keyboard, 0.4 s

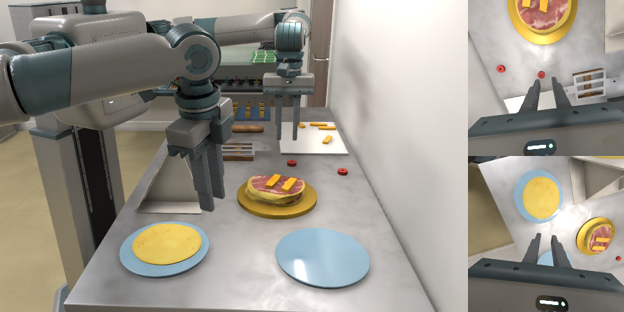R -46 347 602, 6 99 13, 46 -14 88, 28. L 137 389 1008, 0 100 -1, -99 1 14, 31. Camera 478, -1 41 91, 100 2 0

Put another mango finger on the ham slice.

L> d22 r1 w82 q9
